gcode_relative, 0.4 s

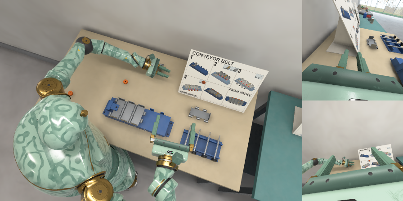R 418 -185 534, 69 72 -7, 72 -69 -2, 110. L 645 179 116, 66 -68 -32, -73 -67 -7, 26. Base. Camera 250 -314 1219, 19 33 -93, 86 -50 0

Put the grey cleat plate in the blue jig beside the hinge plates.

T2 G91 G1 X-7.7 Y89.2 Z-32.2 A9.2 B11.7 C-0.1 S25.8
